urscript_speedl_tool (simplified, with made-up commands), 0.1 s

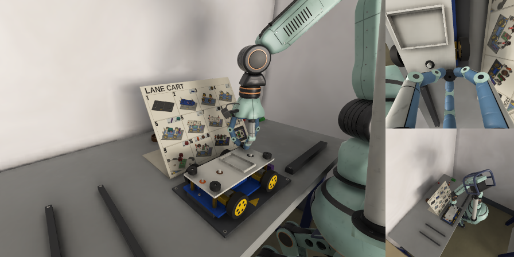R 165 264 546, 1 100 0, -6 0 100, 19, tips 0 -18 145, 15 9 146, -15 8 146. Base. Camera 360, 0 37 93, 100 0 0

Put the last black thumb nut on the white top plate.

speedl(in_tool([0.001, 0.004, 0.002, 0.01, -0.01, 2.10]), a=5)
rq_move(248)
set_thumb([0.000, 0.000, 0.000])
set_index([0.000, 0.000, 0.000])
set_middle([0.000, 0.000, 0.000])
set_base([0.000, 0.000, 0.00])
